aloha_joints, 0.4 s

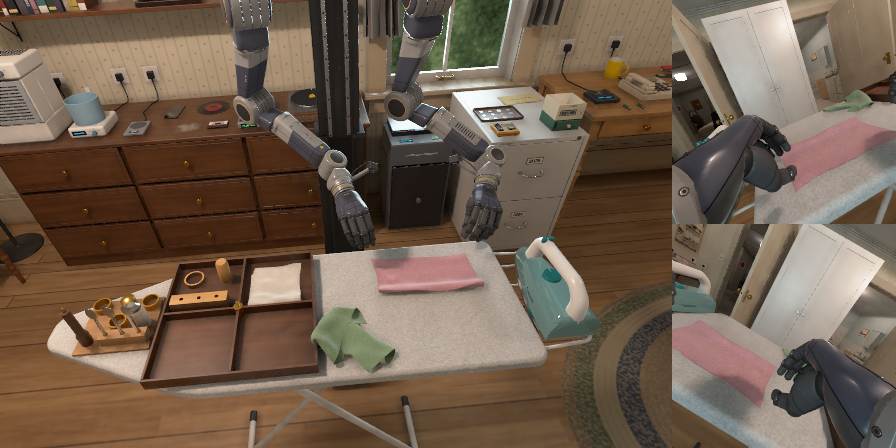R joints -16 -17 -31 78 -102 -33 117, 354 35 949, 49 24 -84, 85 8 52, 22, tips 15 28 124, 21 65 125, 4 66 125, -13 66 122, -28 68 109. L joints 8 -11 42 70 88 -71 -94, 361 291 950, 45 -44 -78, -84 8 -53, 22, tips 15 -28 124, 21 -65 125, 4 -66 125, -13 -66 122, -27 -68 110. Torso joints 841. Base. Camera 1123 -77 1649, -77 3 -64, 8 100 -5
[0.141, -0.196, 0.724, 1.226, 1.535, -1.244, -1.641, 0.23, 0.015, -0.028, 0.124, 0.021, -0.065, 0.125, 0.004, -0.066, 0.125, -0.013, -0.066, 0.122, -0.027, -0.068, 0.110, -0.287, -0.305, -0.536, 1.361, -1.779, -0.573, 2.041, 0.23, 0.015, 0.028, 0.124, 0.021, 0.065, 0.125, 0.004, 0.066, 0.125, -0.013, 0.066, 0.122, -0.028, 0.068, 0.109, 0.841, 0.000, 0.000, 0.000]

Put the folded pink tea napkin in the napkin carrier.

[0.139, -0.220, 0.683, 1.262, 1.543, -1.193, -1.617, 0.29, 0.015, -0.023, 0.124, 0.021, -0.070, 0.125, 0.004, -0.070, 0.125, -0.013, -0.070, 0.122, -0.027, -0.073, 0.110, -0.290, -0.319, -0.508, 1.382, -1.779, -0.538, 2.053, 0.28, 0.015, 0.024, 0.124, 0.021, 0.070, 0.125, 0.004, 0.070, 0.125, -0.013, 0.070, 0.122, -0.028, 0.073, 0.109, 0.841, 0.000, 0.000, 0.000]
